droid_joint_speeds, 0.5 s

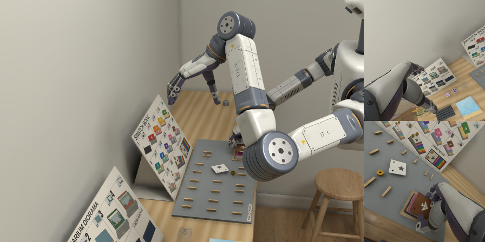R joints 0 72 -36 103 40 -35 42, 422 -422 50, -11 3 -99, 99 -1 -11, 34, tips 16 14 111, 15 79 112, 6 45 63, -10 43 56, -22 42 51. L joints 81 45 -36 111 65 -115 46, 519 247 549, 0 0 -100, -100 0 0, 96, tips 15 12 123, 21 -106 124, 4 -106 125, -13 -107 122, -28 -104 102. Torso joints 832. Base. Camera 329 1364 1015, 18 -89 -42, -98 -19 -2

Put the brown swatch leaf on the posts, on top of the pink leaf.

[-0.02, -0.03, 0.01, 0.00, -0.11, 0.01, 0.04, 0.81, 0.000, 0.000, 0.000, 0.000, 0.000, 0.000, 0.000, 0.000, 0.000, 0.000, 0.000, 0.000, 0.000, 0.000, 0.000, 0.00, 0.00, 0.00, 0.00, 0.00, 0.00, 0.00, 0.00, 0.000, 0.000, 0.000, 0.000, 0.000, 0.000, 0.000, 0.000, 0.000, 0.000, 0.000, 0.000, 0.000, 0.000, 0.000, 0.000, 0.000, 0.000, 0.000]
